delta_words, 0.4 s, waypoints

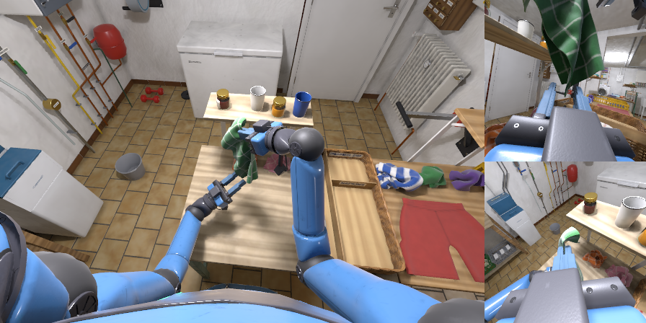R 5 464 437, -60 50 62, 72 0 70, 2. L -12 692 420, 78 -42 47, 52 0 -86, 36. Base. Head 6 54. Camera 918, 0 81 59, 100 0 0

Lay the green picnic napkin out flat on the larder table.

R right 0 open 1 L right 18 up 9 away 11 tipaway 0 B500500500
